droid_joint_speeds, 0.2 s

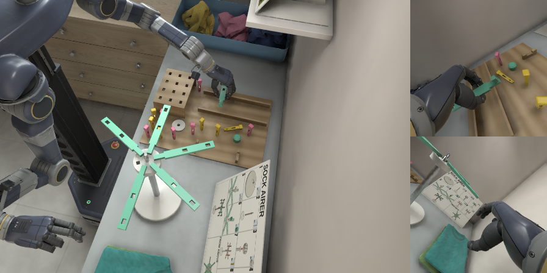R joints 105 18 -10 109 85 -108 -65, 255 -475 1047, 59 -2 -81, 79 21 57, 70, tips 15 4 125, 24 89 126, 6 89 125, -10 40 66, -21 39 60. L joints 67 45 -92 101 22 -60 45, 526 215 897, 11 -11 -99, -99 -9 -10, 17, tips 15 -29 124, 23 -60 125, 6 -61 125, -11 -42 56, -22 -42 51. Torso joints 627. Base. Camera 623 -575 1893, -10 50 -86, 97 25 3

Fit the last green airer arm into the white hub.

[0.00, 0.00, 0.00, 0.00, 0.00, 0.00, 0.00, 0.26, 0.000, 0.000, 0.000, 0.000, 0.000, 0.000, 0.000, 0.000, 0.000, 0.000, 0.000, 0.000, 0.000, 0.000, 0.000, 0.45, -0.36, -0.05, 0.33, -0.25, 0.26, 0.21, 0.98, 0.000, 0.000, 0.000, 0.000, 0.000, 0.000, 0.000, 0.000, 0.000, 0.000, 0.000, 0.000, 0.000, 0.000, 0.000, 0.000, 0.000, 0.000, 0.00]
